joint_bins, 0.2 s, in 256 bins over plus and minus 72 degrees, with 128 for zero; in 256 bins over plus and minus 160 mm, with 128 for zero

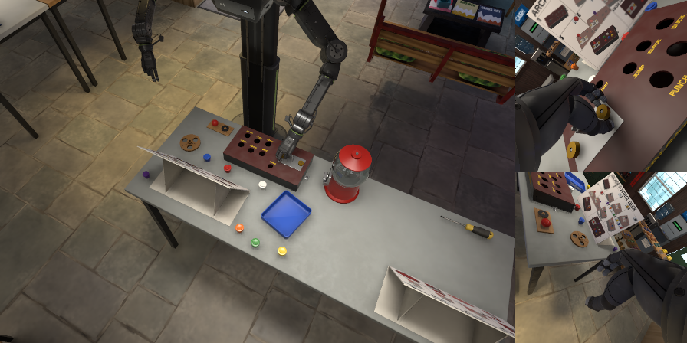R joints -12 63 -12 115 66 -45 -17, 396 -299 1012, 0 0 -100, 76 65 0, 50, tips 13 8 104, 20 71 106, 5 71 105, -8 34 56, -18 33 50. L joints 7 59 -40 76 73 -19 -16, 438 417 874, 0 0 -100, -97 25 0, 33, tips 13 -17 104, 21 -64 106, 5 -61 105, -8 -34 55, -18 -33 48. Torso joints 940. Base. Camera 1252 721 2090, -47 -25 -84, -48 88 0

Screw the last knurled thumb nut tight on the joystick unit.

127 128 128 128 129 129 127 159 128 128 128 128 128 128 128 128 128 128 128 128 128 128 128 114 108 160 137 80 106 168 101 128 128 128 128 129 128 128 128 128 128 128 128 128 128 128 128 128 128 128
